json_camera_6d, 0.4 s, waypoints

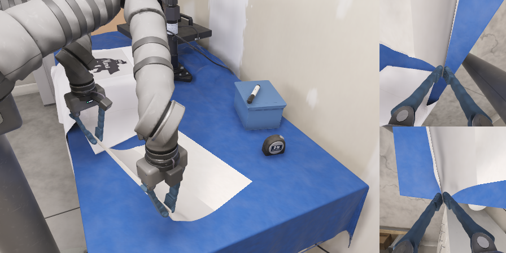R -55 187 668, -1 81 59, 75 -39 54, 1. L -285 35 875, 0 81 59, -75 39 -54, 1. Camera 664, 1 -81 -59
{"right": {"position": [-0.055, 0.187, 0.668], "rotation": [-0.667, -0.443, 0.599, 0.745, -0.390, 0.541], "gripper": 0.001}, "left": {"position": [-0.285, 0.035, 0.875], "rotation": [0.663, 0.442, -0.604, -0.749, 0.389, -0.537], "gripper": 0.001}}

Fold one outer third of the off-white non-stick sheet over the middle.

{"right": {"position": [-0.042, 0.181, 0.674], "rotation": [-0.666, -0.444, 0.599, 0.744, -0.335, 0.579], "gripper": 0.000}, "left": {"position": [-0.274, 0.028, 0.884], "rotation": [0.662, 0.443, -0.604, -0.747, 0.333, -0.575], "gripper": 0.000}}
